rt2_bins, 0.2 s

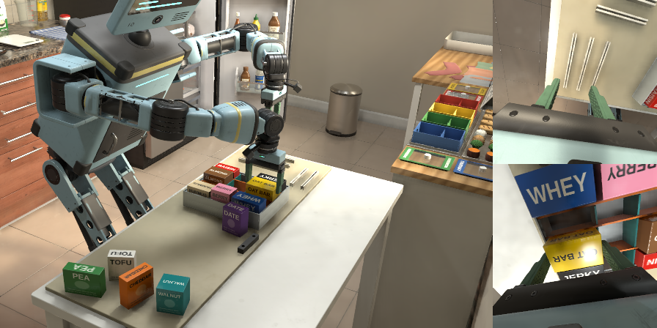R 574 14 91, -1 0 -100, -100 0 1, 92. L 434 351 168, 0 0 -100, -1 -100 0, 56. Base. Camera 1203 -1352 876, -41 81 -43, 88 47 5

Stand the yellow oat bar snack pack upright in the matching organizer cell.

0 128 128 128 128 128 128 7 128 128 128 128 128 128 125 128 128 128
